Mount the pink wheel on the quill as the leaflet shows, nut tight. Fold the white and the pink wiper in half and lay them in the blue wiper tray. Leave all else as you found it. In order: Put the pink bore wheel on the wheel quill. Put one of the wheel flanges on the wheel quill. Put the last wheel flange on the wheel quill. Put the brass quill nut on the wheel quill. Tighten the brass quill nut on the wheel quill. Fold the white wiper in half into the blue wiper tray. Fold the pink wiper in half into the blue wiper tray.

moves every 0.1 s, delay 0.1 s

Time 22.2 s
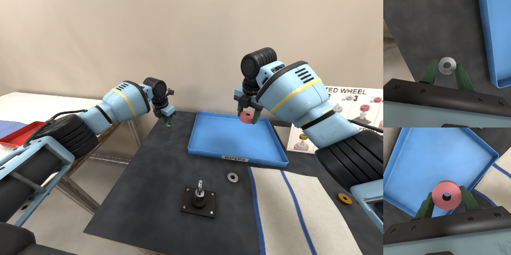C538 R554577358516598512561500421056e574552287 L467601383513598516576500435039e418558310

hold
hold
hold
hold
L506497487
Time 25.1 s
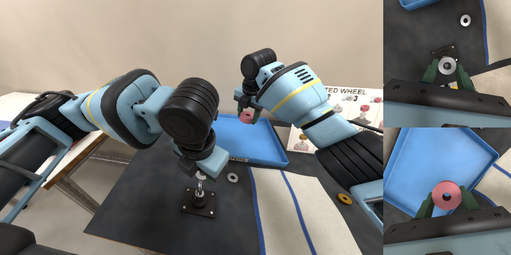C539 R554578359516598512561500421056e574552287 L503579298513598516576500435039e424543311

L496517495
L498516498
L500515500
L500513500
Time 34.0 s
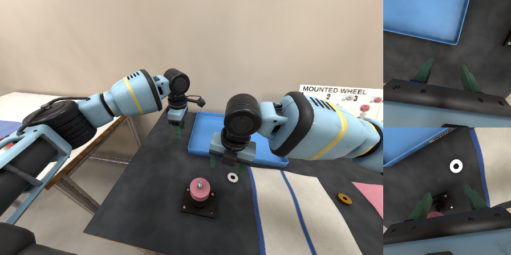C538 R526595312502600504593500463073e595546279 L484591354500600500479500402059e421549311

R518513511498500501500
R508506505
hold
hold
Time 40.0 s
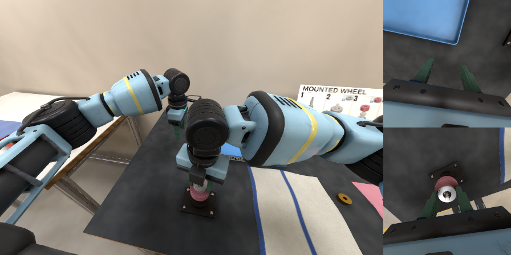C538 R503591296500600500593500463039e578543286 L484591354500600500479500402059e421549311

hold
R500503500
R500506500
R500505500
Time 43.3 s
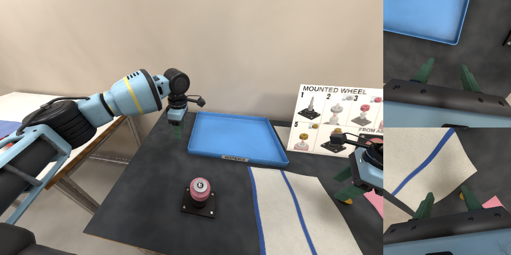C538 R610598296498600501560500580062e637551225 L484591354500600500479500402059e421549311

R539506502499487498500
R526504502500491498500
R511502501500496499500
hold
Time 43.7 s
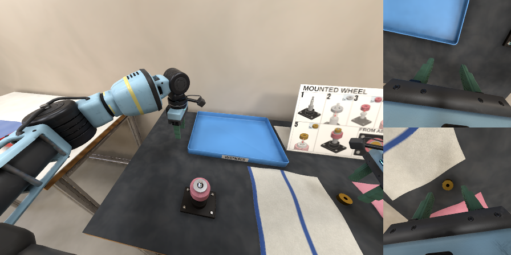C538 R624600297500600500546500589062e637550222 L484591354500600500479500402059e420549311

hold
hold
hold
R501512499500500500497
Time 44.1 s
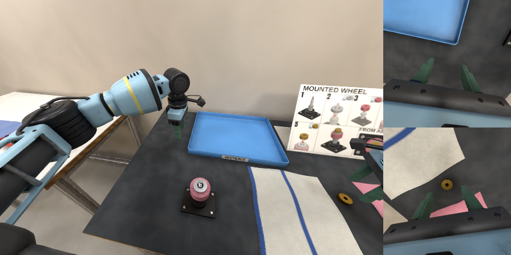C538 R625600297500600500546500589062e638550222 L484591354500600500479500402059e421549311

R502524498500500500494
R502530497
R502530498
R501525499
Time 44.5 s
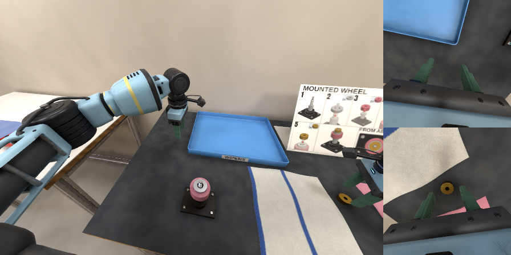C538 R625610296500600500546500589056e638553221 L484591354500600500479500402059e421549311

R500520500500500500492
R500514500
R500509500
R500505500
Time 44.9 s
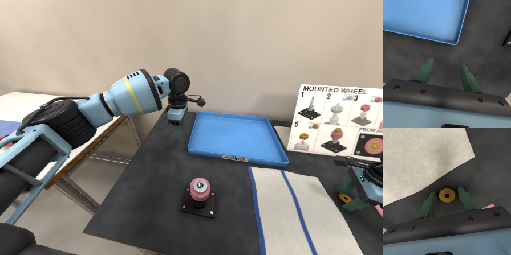C539 R625618296500600500546500589048e637555221 L484591354500600500479500402059e421549311

R500504500500500500500
hold
hold
R500504499500500500460
R500504499500500500460
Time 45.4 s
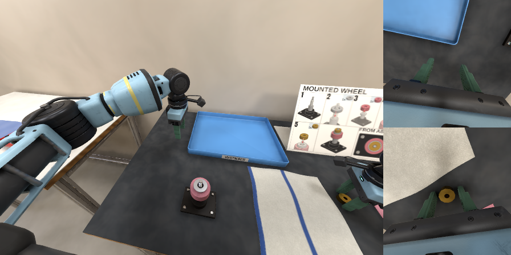C538 R626618296500600500546500589048e638555222 L484591354500600500479500402059e421549311

R500504500500500500460
R500504500501500500466
R500502500
R500494500
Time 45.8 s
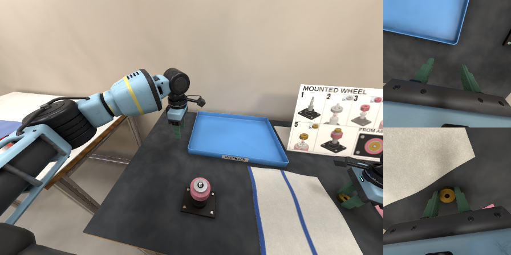C538 R626618296500600500546500589033e638555221 L484591354500600500479500402059e421549311

R500483500
R500470500
R500464500
R500467500
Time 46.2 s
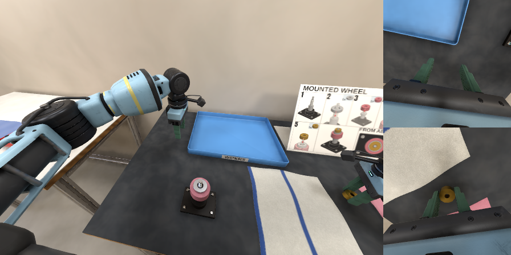C538 R625609296500600501546499589033e638554221 L484591354500600500479500402059e421549311

R500474500
R500486500
hold
hold
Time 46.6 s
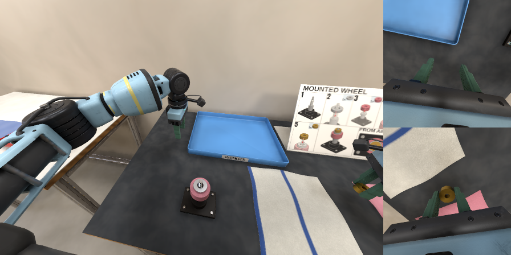C538 R625600296500600500546500589033e638551221 L484591354500600500479500402059e421548311

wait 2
R487497500500495500500e500495502
R473493499500490500500
R461490498500487500500
R454490498499485500500
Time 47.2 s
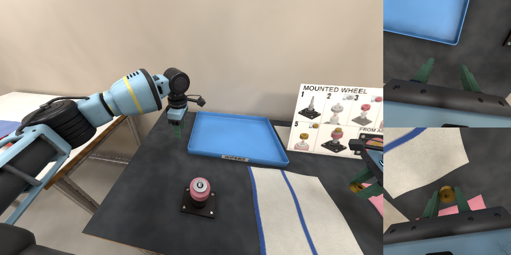C539 R620598296500600500539499592033e638550222 L484591354500600500479500402059e420548310

R451490498499483500500
R450490499500482501500
R449490499500482501500
R450490499500483500500
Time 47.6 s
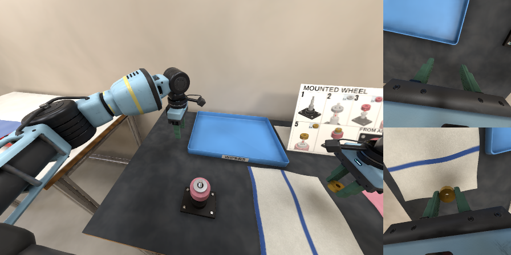C539 R598594295500600500515500599033e636550229 L484590354500600500479500402059e421548310

R450490499500483500500e488496530
R450489500500482501500e485493532
R449489499500482501500
R449490498499482500500
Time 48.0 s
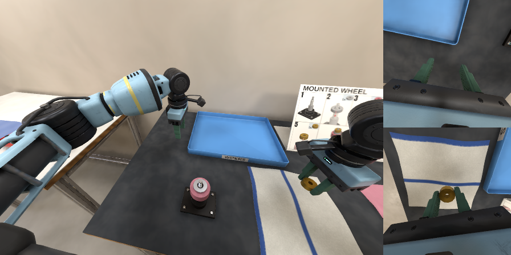C538 R576590295500600500487500599033e630549243 L484591354500600500479500402059e421549311

R450490499499483500500
R450489499500483501500
R450489498500482501500e469491535
R450490497500482501500e467490533
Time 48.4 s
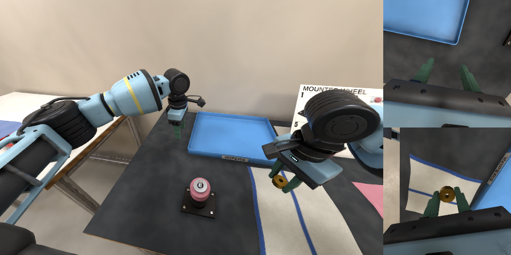C539 R554586295500600500461500592033e619547259 L484591354500600500479500402059e421549311

R449490497500483500500e465492532
R449490497500482500500e462490530
R449492497500482500500e459481526
R450494498500483501500e459482522
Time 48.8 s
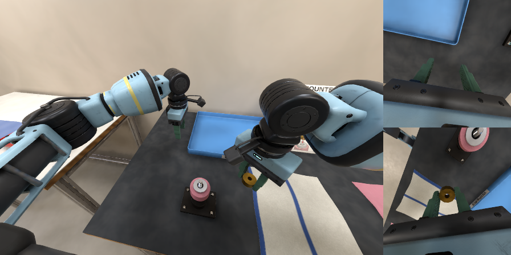C538 R531581294500600499437501578033e603542274 L484591354500600500479500402059e421549311

R450495498500483501500e458488520
R453497498501484500500
R461498498501486500500
R470498499501489500500
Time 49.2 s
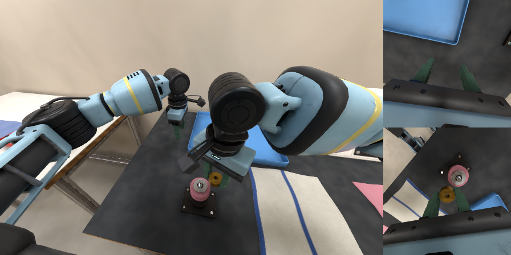C539 R509579293500600500420500559033e584536283 L484591354500600500479500402059e421549311

R484499499
hold
R500500500
hold
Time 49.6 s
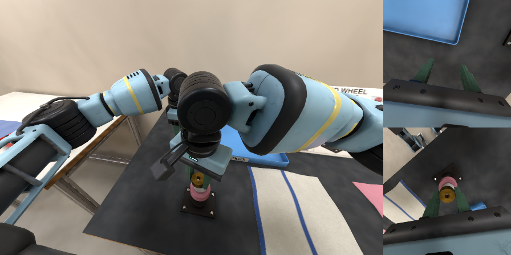C538 R501578292500600500414500551033e576536285 L484591354500600500479500402059e421548311

R501501501
R504505506
R507510511
R506512509
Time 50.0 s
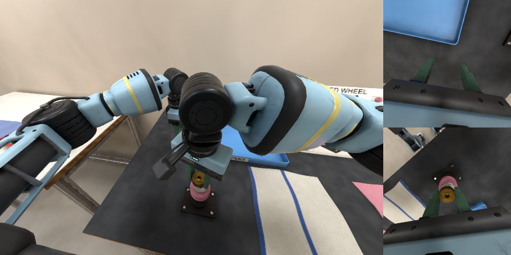C538 R502579294500600500414500551033e577537285 L484591354500600500479500402059e421549311

R503510503
R500508500
R499507500
R500504500
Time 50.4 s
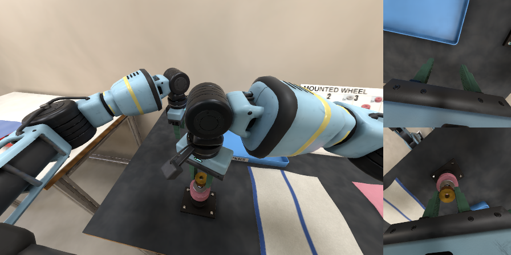C538 R503584296500600500414500552033e578540285 L484591354500600500479500402059e421549311

hold
hold
R500503500
R500506500
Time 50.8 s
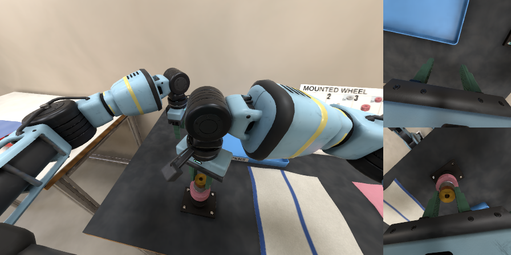C538 R503585296500600500414500551033e578540285 L484591354500600500479500402059e421549311

R500508500500499500500
R500507500
R500504500
hold
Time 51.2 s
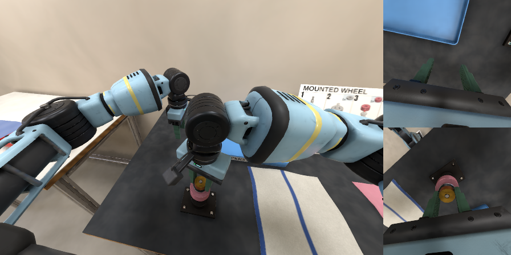C538 R503588296500600500414500551033e578542285 L484591354500600500479500402059e421549311

hold
R501501501500522500500e502495499
R501501501500544500500
R501501501500552500500
R501501501500552500500
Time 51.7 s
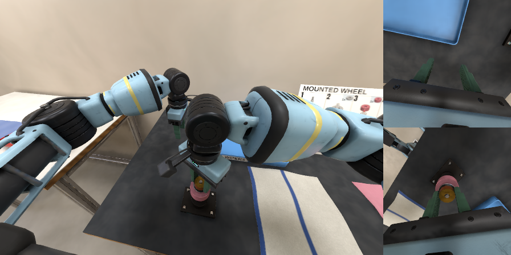C538 R503588296500600500435500576033e579541285 L484591354500600500479500402059e421549311

R501501501500552500500e501493499
R501501501500552500500
R501500501500552500500
R501500501500552500500
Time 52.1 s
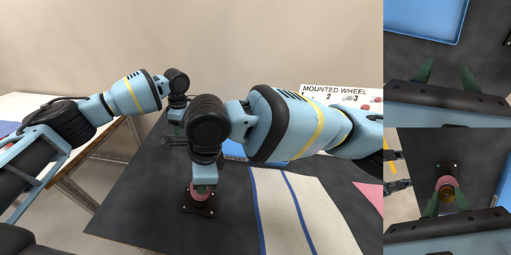C538 R503588296500600500508500600033e579539285 L484591354500600500479500402059e421549311

R501500501500552500500
R501500501500553500500e500493499
R501500501500552500500
R501500501500552500500
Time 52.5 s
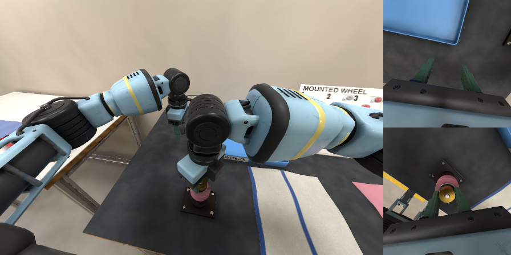C538 R503588296500600500576500564033e579537285 L484591354500600500479500402059e421549311

R501500501500553500500e499493499
R501500501500552500500
R501500501500552500500e501490498
R501500501500552500500
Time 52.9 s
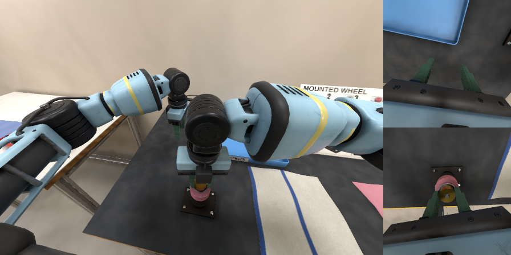C538 R503588296500600500600500491033e579534284 L484591354500600500479500402059e421549311

R501500501500553500500
R501500501500552500500
R501499501500552500500e500492498
R501500501500548500515
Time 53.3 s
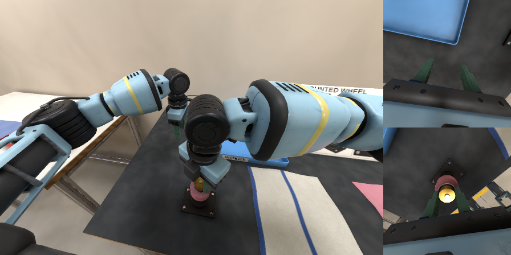C538 R503588296500600500563500423033e578531284 L484591354500600500479500402059e421549311

R501500501500530500500
hold
R500499500
R500499500500496500500
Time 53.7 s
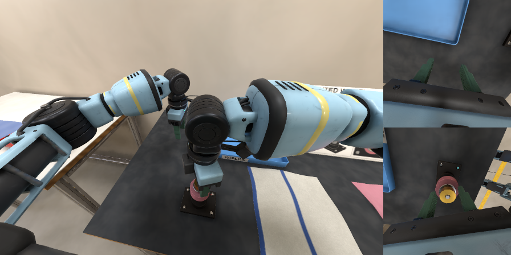C539 R503589296500600500522500402048e578529283 L484591354500600500479500402059e421549311

R500500500500479500500e501501500
R500500500500460500500
R500500500500451500500
R500500500500450500500e501505501
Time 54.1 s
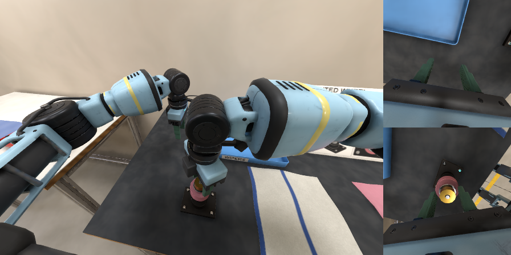C538 R503588296500600500551500414048e579530284 L484591354500600500479500402059e421549311

R500500500500450500500
R500499499500450500500
R500500499500449500500
R500500500500450500500
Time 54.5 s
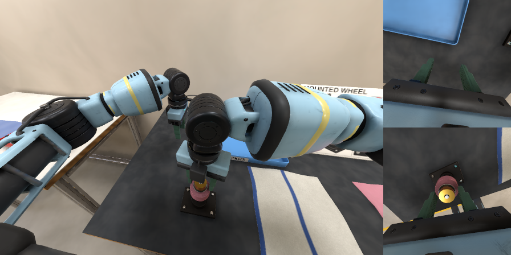C538 R503588296500600500597500474048e579533284 L484591354500600500479500402059e421549311

R500500501500450500500e499505501
R499500500500451500500
R499500500500450500500
R500500500500450500500e498504501
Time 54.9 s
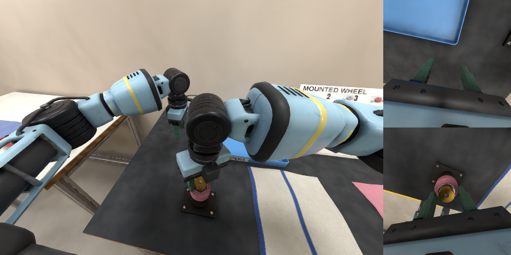C538 R503588296500600500588500548048e579536285 L484591354500600500479500402059e421549311

R500500500500450500500
R500500500500450500500
R500500500500450500500
R500499500501450500500e500501500
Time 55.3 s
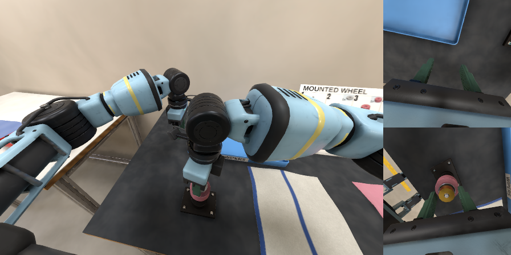C538 R503588296500600500530500595048e579539285 L484591354500600500479500402059e421549311

R500500499500450500500
R500500500500450500500
R500500500500450500500
R500499500501450500500e500501500
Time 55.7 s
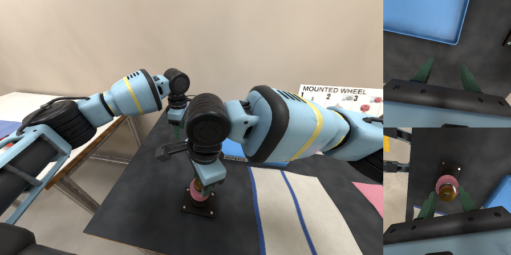C538 R503588296500600500455500589048e579541285 L484591354500600500479500402059e421549311

R500500500500450500500
R500500500500450500500
R500500500500450500500
R500500500500450500500
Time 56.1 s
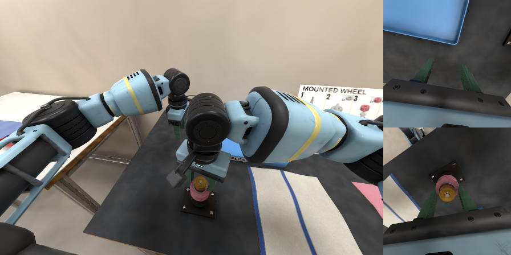C538 R503588296500600500406500533048e578543286 L484591354500600500479500402059e421549311

R500500500500450500500e501500500
R500500500500450500500
R500499500500451500500
R500499500500450501500
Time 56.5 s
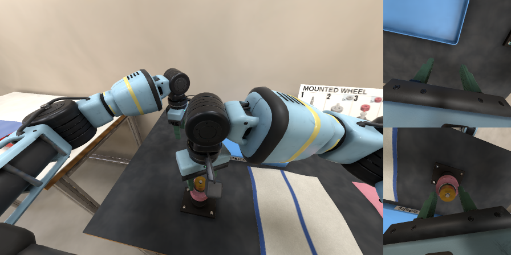C538 R503588296500600500409500458048e578544286 L484591354500600500479500402059e421549311

R500500500500450500500
R500500500500453500500e500501500
R500500500500471500500
hold
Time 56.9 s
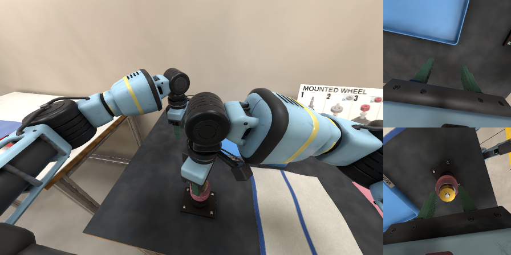C539 R503588296500600500462500407048e578546286 L484591354500600500479500402059e421549311

R500500500500499500500
R500500500500500500460
R500500500500500500460
R500500500500500500460
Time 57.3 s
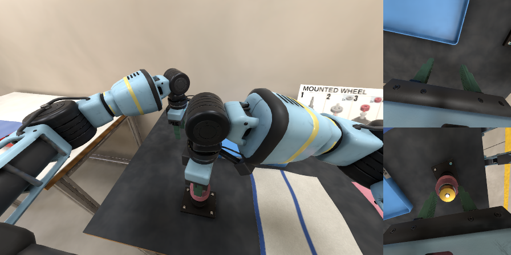C538 R503588296500600500470500405044e578546286 L484591354500600500479500402059e421549311

R500500500500500500467
hold
hold
R500500500500522500500
R500500500500543500500
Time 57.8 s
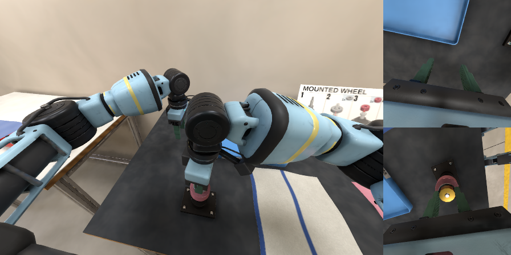C538 R503588296500600500470500404033e578546286 L484591354500600500479500402059e421549311

R500500501500549500500e500497500
R500500501500549500500
R500500501501550500500
R500500501500550500500e502493499
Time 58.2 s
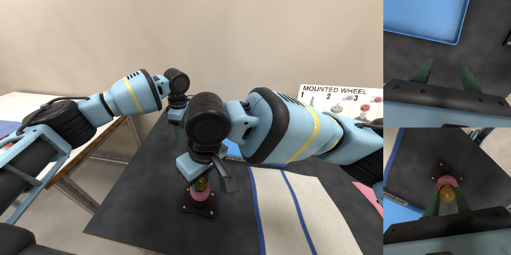C538 R503588296500600500416500446033e578545286 L484591354500600500479500402059e421549311

R500500501500551500500
R501500501500551500500
R501500501500550500500
R501500501500550499500
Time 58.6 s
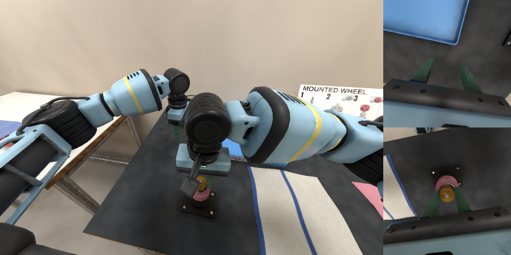C538 R503588296500600500402500520033e578543286 L484591354500600500479500402059e421549311

R501500501500550499500e499494500
R501500501500550500500
R501500501500551499500
R502500501500551499500e500493499
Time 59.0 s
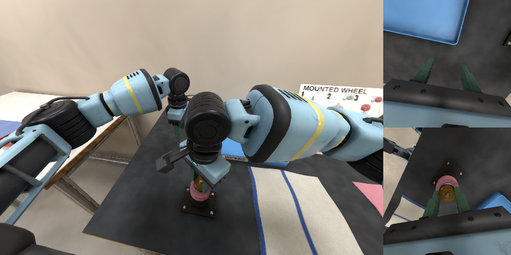C538 R503587295499600500443500582033e579541285 L484591354500600500479500402059e421548311

R502500501500550500500
R502500500500550500500
R502500500500551499500e501492499
R502500500499550499500
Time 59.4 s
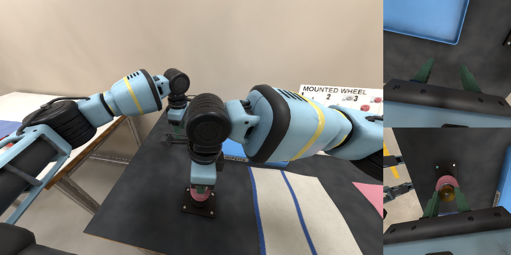C538 R503588296499600501516500599033e579539285 L484591354500600500479500402059e421549311

R502500500499550500500
R502500500500550500500
R502500500499550500500e499493499
R501500500499550500500
